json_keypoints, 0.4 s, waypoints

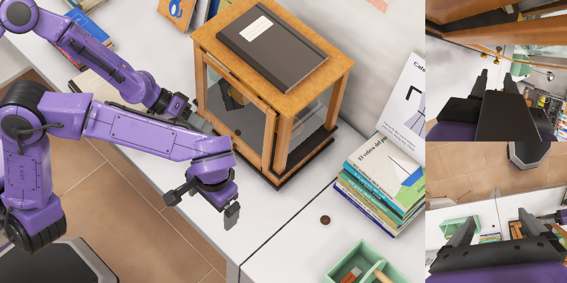R 351 -471 426, 0 0 -100, 0 100 0, 94. L 573 -198 150, 39 -74 -54, 1 -59 81, 38. Camera -64 -925 1725, 34 37 -86, 73 -69 -1
{"right": {"points": [350.9, -470.4, 546.3, 350.8, -527.7, 426.5, 350.7, -413.7, 426.1]}, "left": {"points": [526.4, -109.0, 214.6, 573.7, -215.2, 173.0, 573.1, -181.3, 126.0]}}

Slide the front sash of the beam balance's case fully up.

{"right": {"points": [350.4, -470.6, 546.4, 350.2, -527.9, 426.6, 350.2, -413.9, 426.3]}, "left": {"points": [553.9, -159.6, 172.2, 602.3, -266.0, 132.8, 602.0, -232.8, 85.3]}}
